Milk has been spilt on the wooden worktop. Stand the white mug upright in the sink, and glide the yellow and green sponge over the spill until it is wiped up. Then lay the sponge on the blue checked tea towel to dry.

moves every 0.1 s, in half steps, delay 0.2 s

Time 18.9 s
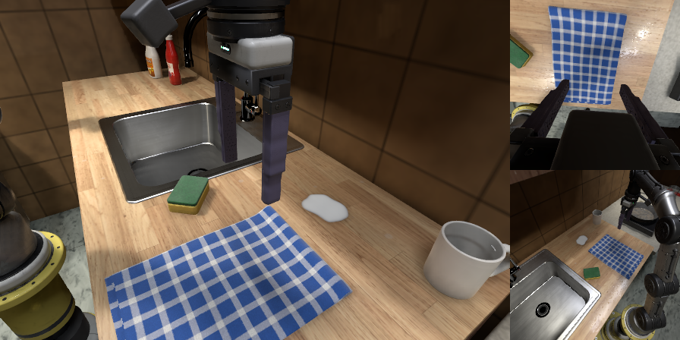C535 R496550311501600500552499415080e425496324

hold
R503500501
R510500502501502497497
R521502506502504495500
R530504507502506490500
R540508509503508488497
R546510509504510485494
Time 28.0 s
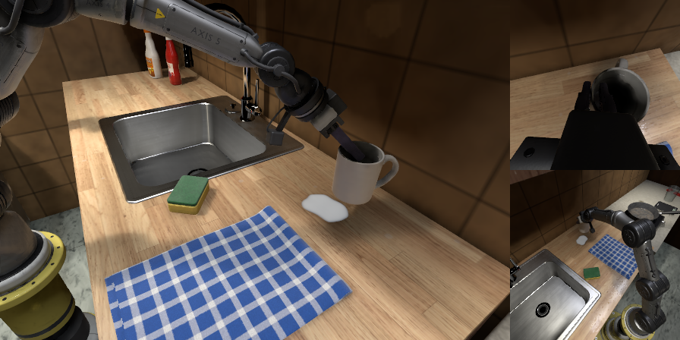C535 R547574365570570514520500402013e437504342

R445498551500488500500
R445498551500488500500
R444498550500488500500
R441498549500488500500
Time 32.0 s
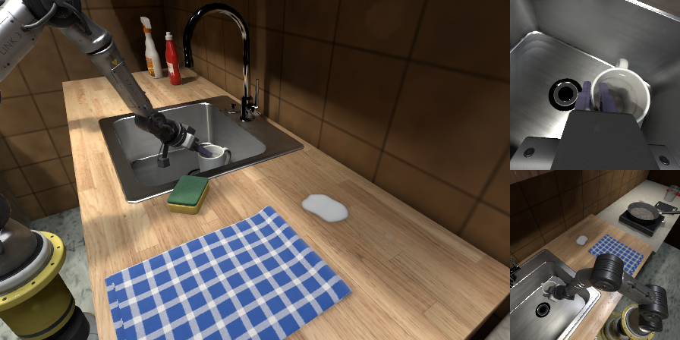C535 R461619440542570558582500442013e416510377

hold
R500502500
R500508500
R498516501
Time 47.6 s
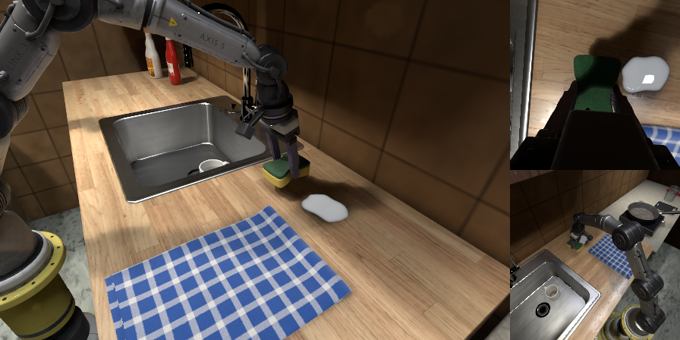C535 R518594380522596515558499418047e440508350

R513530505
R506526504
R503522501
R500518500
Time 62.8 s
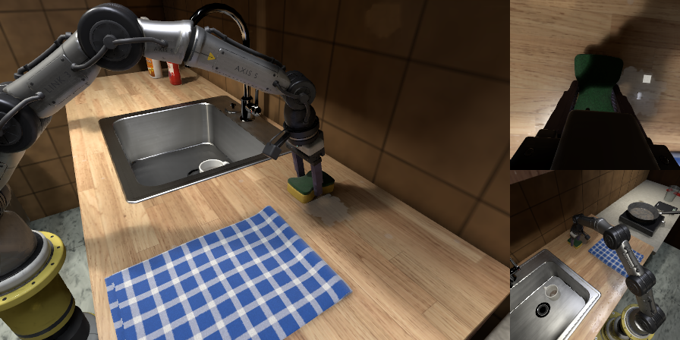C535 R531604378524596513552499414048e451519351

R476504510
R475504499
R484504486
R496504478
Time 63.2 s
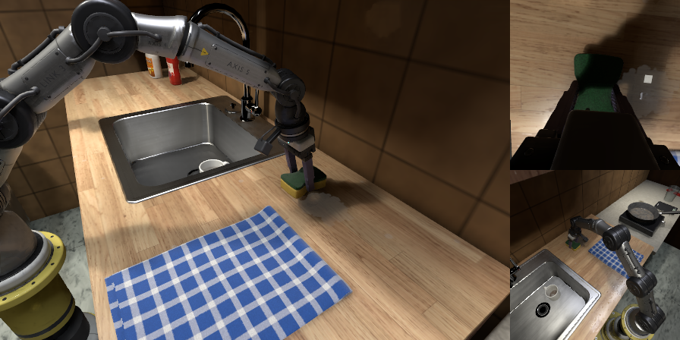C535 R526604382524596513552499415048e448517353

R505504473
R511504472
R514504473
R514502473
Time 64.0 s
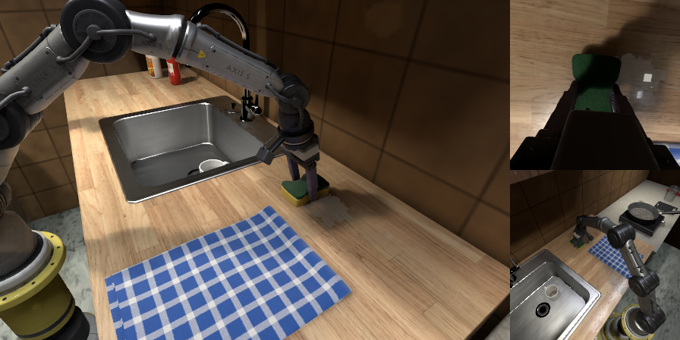C535 R528604373524596514552500415047e449516348

R516502474
R516502474
R518502473
R518500473
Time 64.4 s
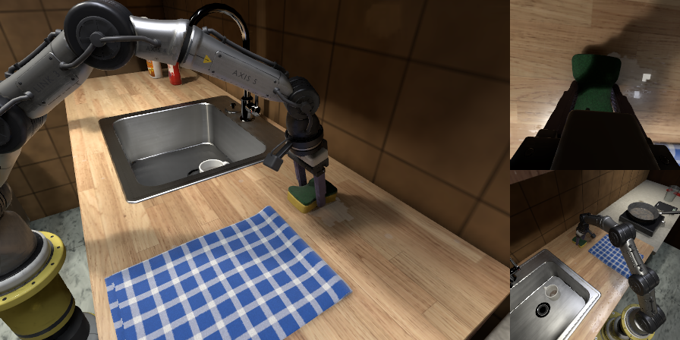C535 R531604368523596514552500415047e451518346

R516500474
R515500472
R516502474
R516502474
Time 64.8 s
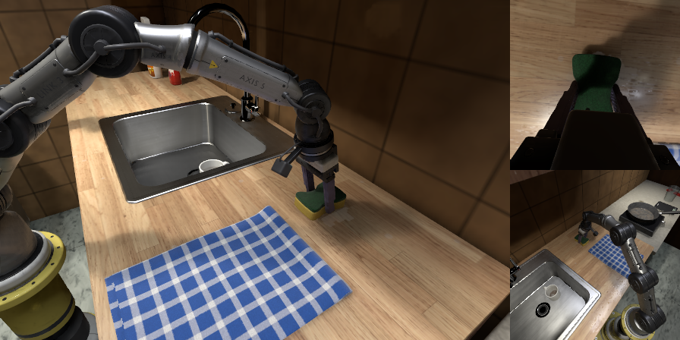C535 R535604363523596514552500415047e453520343

R516500474
R518500473
R518502473
R518502473
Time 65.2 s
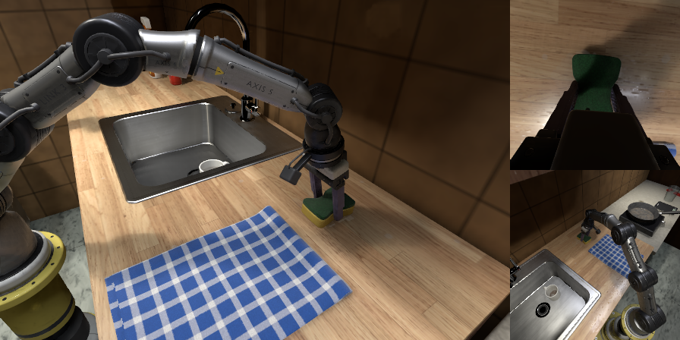C535 R538604357523596514552500415047e455522340

R519502475
R516500474
R515502472
R518502473
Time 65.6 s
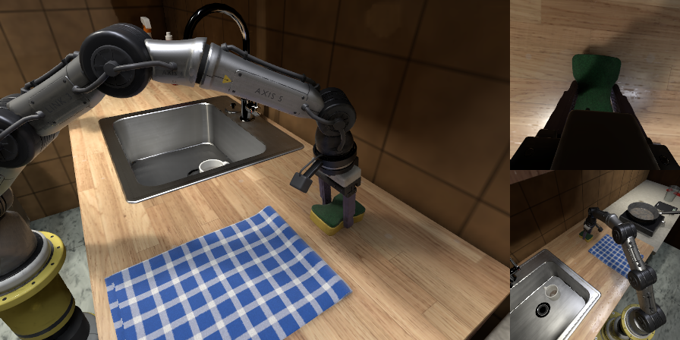C535 R542604352523596514552500415047e458524338

R517504476
R516504474
R516502474
R515502475
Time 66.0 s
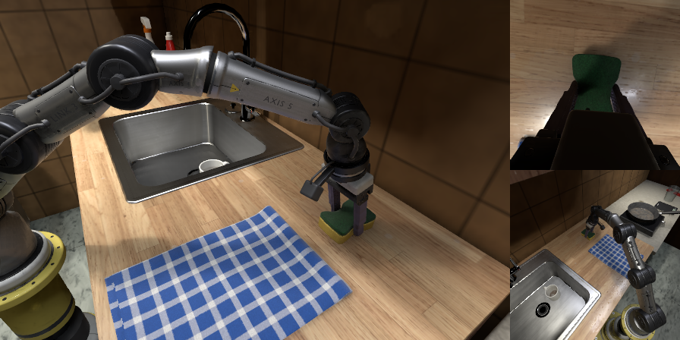C535 R545604347523596514552500415047e460527335

R512502479
R511502481
R509502487
R506502490
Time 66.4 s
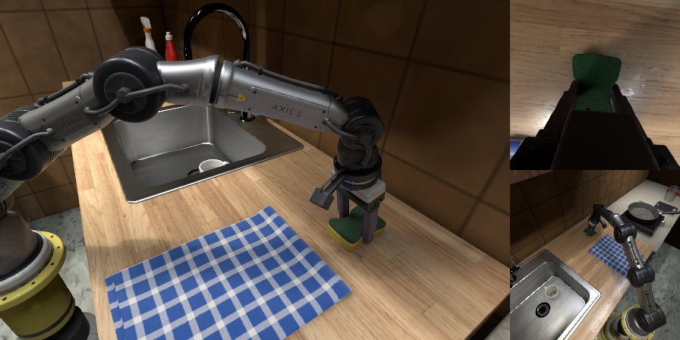C535 R548604342523596514552500415047e462530333

hold
hold
hold
R499498498
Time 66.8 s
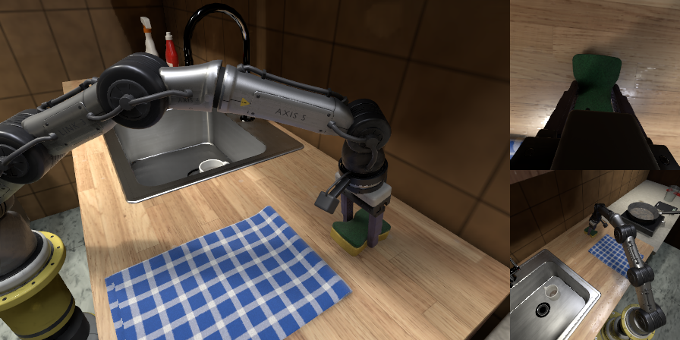C535 R549604341523596514552500415047e463531332

R499492498
R499482498
R497472499
R493464499
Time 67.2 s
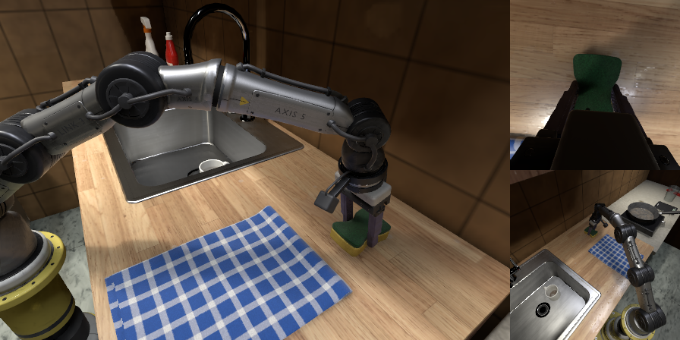C535 R549604340523596514552499415047e463531332

R485460496
R472462489
R461470484
R453480481
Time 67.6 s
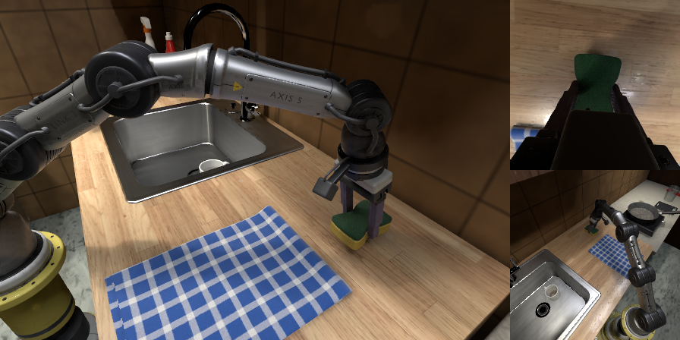C535 R547596340524596513552499414047e461527332

R447488479
R445494478
R445498478
R442498477
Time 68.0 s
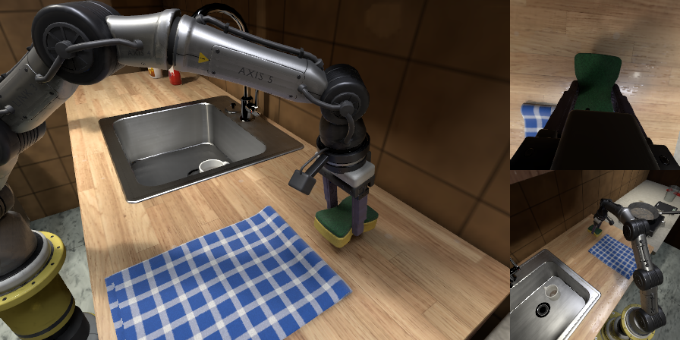C535 R537592336524596513552499415047e451516330

R442498477e457458490
R443500479e460460491
R441500480
R442498477
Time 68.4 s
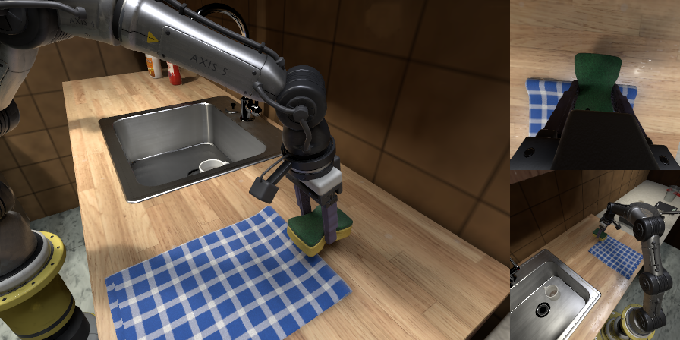C535 R524591331524596513552499415047e441507327

R442498477
R445500478
R447500477
R450504480
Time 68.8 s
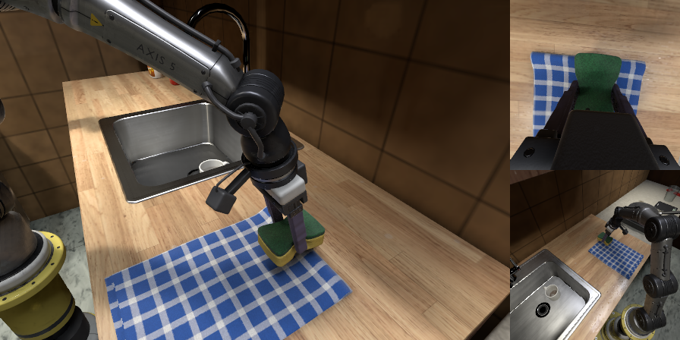C535 R511591326524596513552499415047e432500326

R453506481
R456510483
R460516486
R468522489
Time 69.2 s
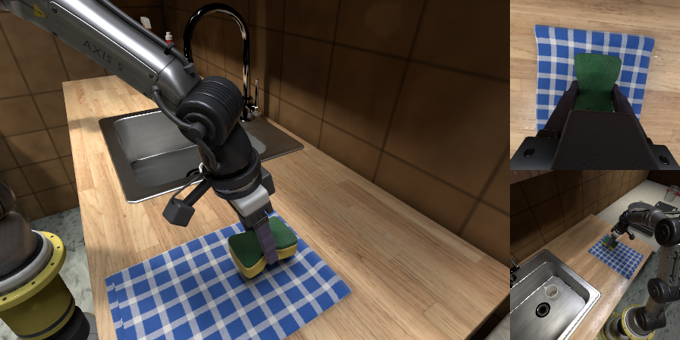C535 R500592321524596514552499415047e423496324

R475526490
R485528492
R494526496
R497524499
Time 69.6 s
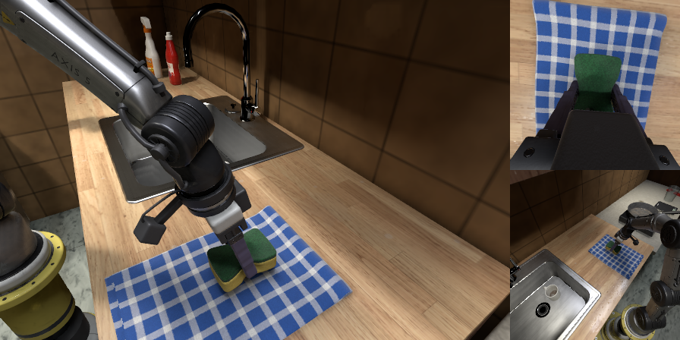C535 R493596319524596514552499415047e420495323

R497520499
R499514498
R499508498
hold
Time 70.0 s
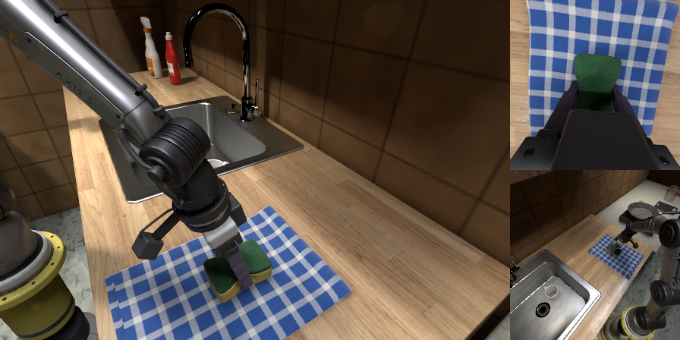C535 R492602318524596513552499415047e422496323

hold
hold
R500502500501500502532
hold
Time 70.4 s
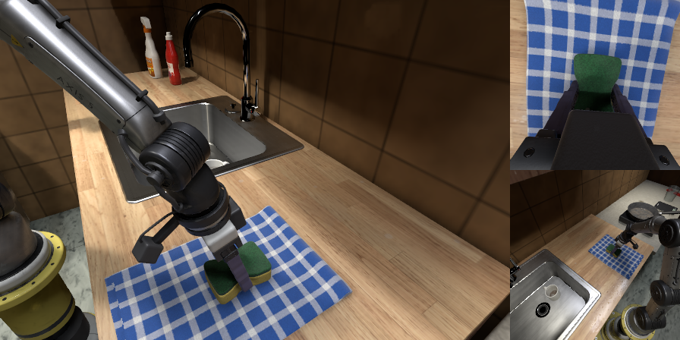C535 R492602318524596513552499415048e422496322

hold
hold
hold
hold
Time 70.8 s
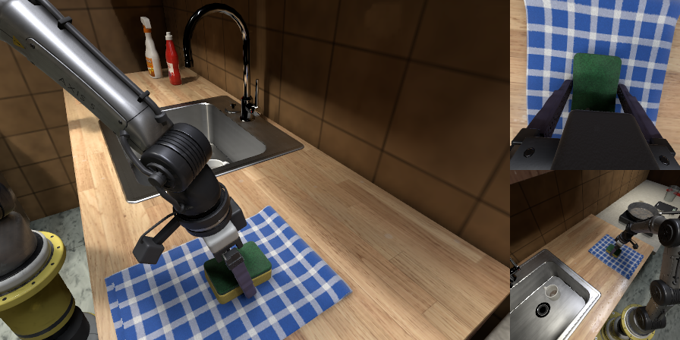C535 R492603318523596514552500415079e423496322

R500496500
R499490498
R496482497
R492474497
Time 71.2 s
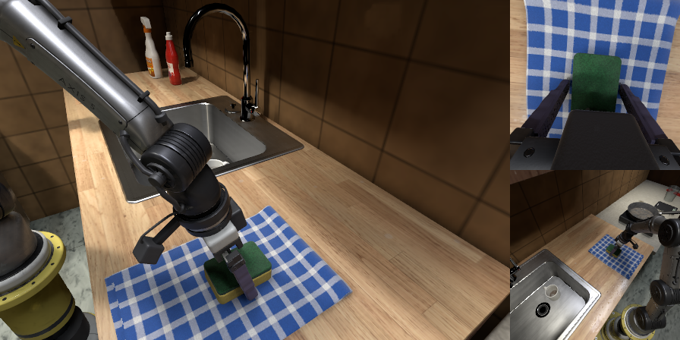C535 R491603318523596514552500415080e423496322

R489464496
R488454495
R488448493
R489444492
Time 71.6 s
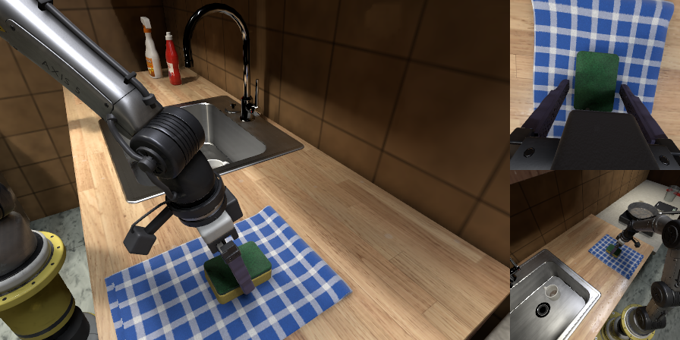C535 R490597317523596514552500415080e419494323

R489444492
R488442493
R485440492
R487442491
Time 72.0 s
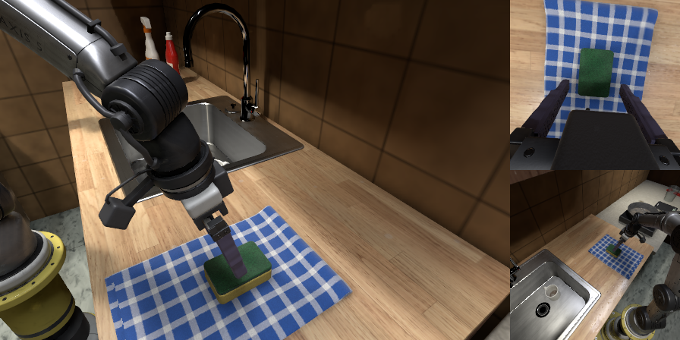C535 R487585315523596514552500415080e411491324

R488448490
R489454492
R491464495
R494478496
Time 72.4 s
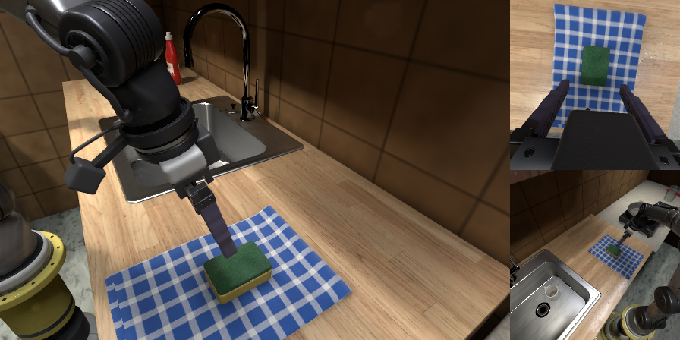C535 R484572313523596514552500415080e405489325

R496488497
hold
hold
hold
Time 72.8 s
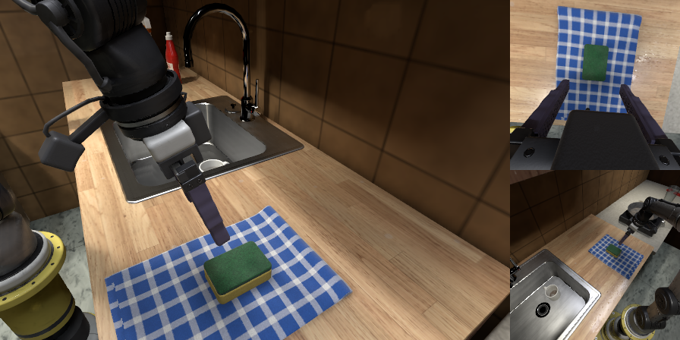C535 R483566312523596514552500414080e402488325

hold
hold
hold
hold
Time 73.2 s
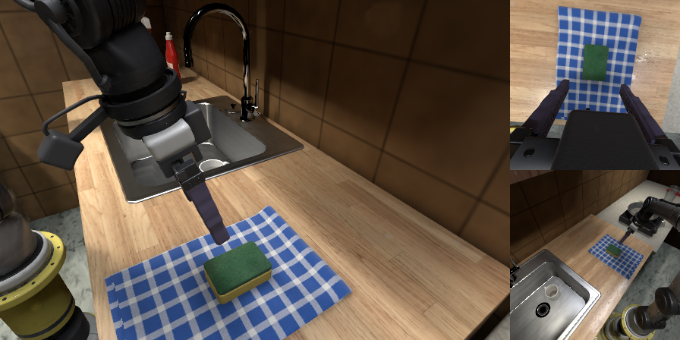C535 R483566312523596514552500415080e402488325

hold
hold
hold
hold
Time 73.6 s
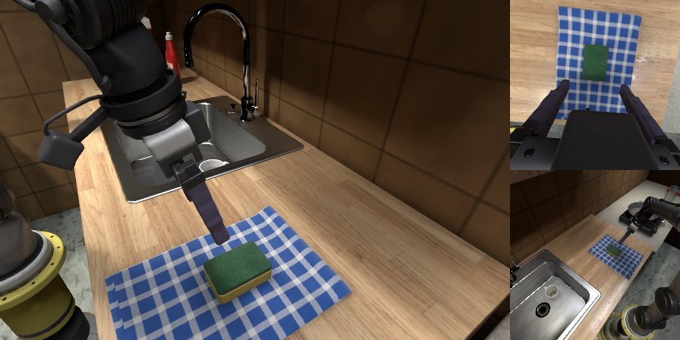C535 R483566312523596514552500415080e402488325

hold
hold
hold
hold
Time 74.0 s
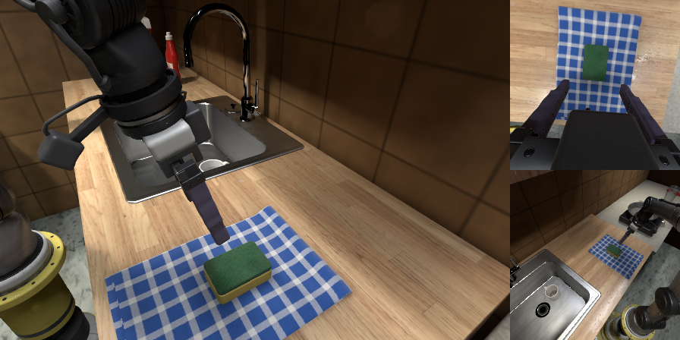C535 R483566312523596514552500415080e402488325

hold
hold
hold
hold
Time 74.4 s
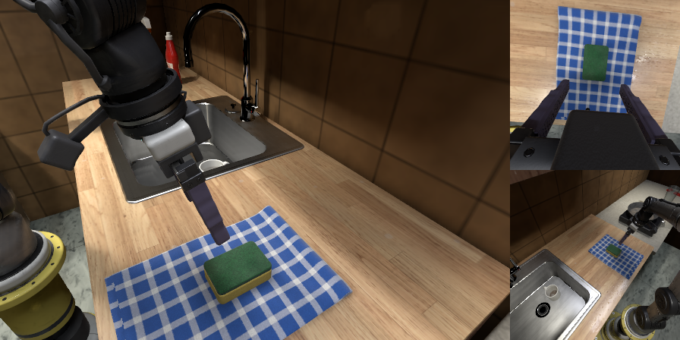C535 R483566312523596514552500415080e402488325

done
